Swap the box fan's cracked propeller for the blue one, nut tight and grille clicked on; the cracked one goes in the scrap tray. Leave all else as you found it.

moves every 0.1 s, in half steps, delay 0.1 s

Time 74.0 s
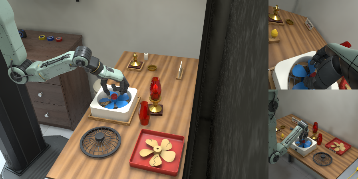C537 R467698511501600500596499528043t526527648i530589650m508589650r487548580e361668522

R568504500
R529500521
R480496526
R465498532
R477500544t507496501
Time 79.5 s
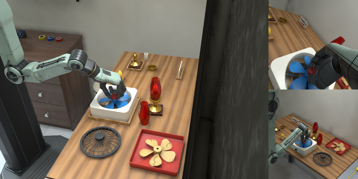C537 R466699509505600502599495514020t518537648i531575649m508578650r487549573e355668524

R502500499500556500500t508529489m499481492r500501497
R501498498500556500500t510533486i497485494m499479490r500501497
R499498498500556500500t511539482i497482493m498476488
R500498500498558501500t512539482r500501498
R499498498498550501500r500501499
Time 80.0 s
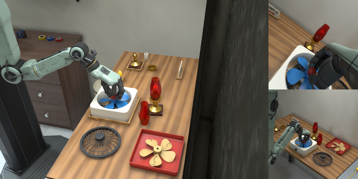C537 R466699510505600499592495462018t514538647i531573649m508578650r486550569e352668524

R499498496500528500500t516538483r500501499
hold
Rt519537483i495484493m501476489
hold
Rt512524492i497490496m501485494
R499496498t502504499i499498499m500497499
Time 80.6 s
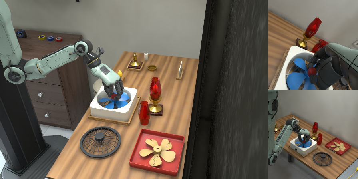C537 R466699510505600497581494442016t511539646i533572649m506577650r486552567e354668524

Rt499500500i500501500m499500500
Rt500499500m499500500
Rm500500499
R499498498t501500500i500501500m500501500
R499496498t501497500i500503500m500504500
R499488498t505491500i500509500m501508499r500498505
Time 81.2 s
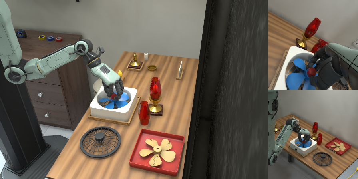C537 R467699509505600497581494442021t510537647i533575649m506579650r486552567e355668524

R496480495t508487501i499514500m502510499r500497507
R494470485501496502500t507487502i498514501m502511500r500497508
R493468467501490502500t504489502i498511501m501511501r500499507
R486482442501484502500t502490500i498509500m501511500
R481494422501480502500t501490500i499509500m501510500r500500503
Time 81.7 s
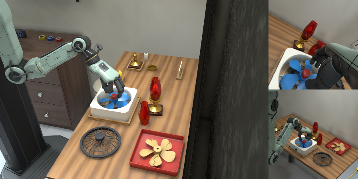C537 R465692505505600498583495444052t518521649i532592650m508593650r487548577e356668523

R480500419501478502500m500506500
R481502418501476502500m500501500r500500501
R482502420501476502500
R482502420499476502500
R481506416499474502500
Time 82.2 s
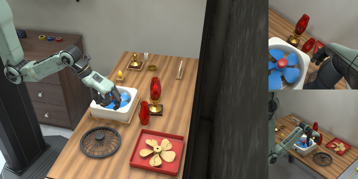C537 R460692483503600500593498464071t519511649i531600650m508602650r487548580e356668523

R477512411501474502500
R477516411501476502500
R480524420499480502500
R485530438499484502500
R489530461499490502500
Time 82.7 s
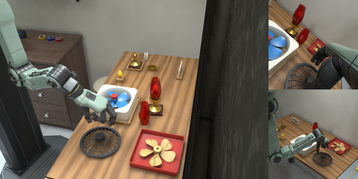C537 R454696460501600501599499487071t519511649i531601650m508601650r487548580e364668515

R495524483498496501500
R498512494
R498504501500500500500
R500500500
hold
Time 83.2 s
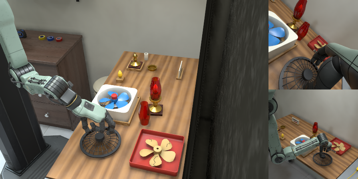C537 R453701454501600501600499493071t519511649i531601650m508601650r487548580e365667513

R500504500t500503500i500497500m500497500
R500514500t500507500i500494500m500494500
R502524499t500510500i500491500m500491500
R501526498t500511500i500490500m500490500
R501524498t500510500i500489500m500489500
